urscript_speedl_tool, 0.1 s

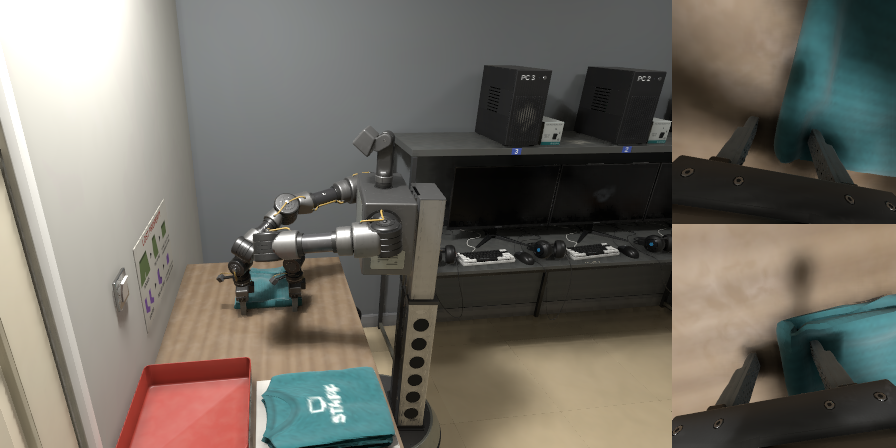R -348 1007 1517, -2 99 13, -15 -13 98, 64. L -149 1008 1549, -2 99 13, -15 -13 98, 63. Base. Camera 1025, 1 39 92, 100 -2 0

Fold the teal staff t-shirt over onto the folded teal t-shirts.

speedl(in_tool([0.001, 0.023, 0.004, -0.04, 0.05, 0.00]), a=5) # right
rq_move(144) # right
speedl(in_tool([-0.003, 0.012, 0.012, 0.06, 0.05, 0.06]), a=5) # left
rq_move(143) # left
set_base([0.000, 0.000, 0.00])
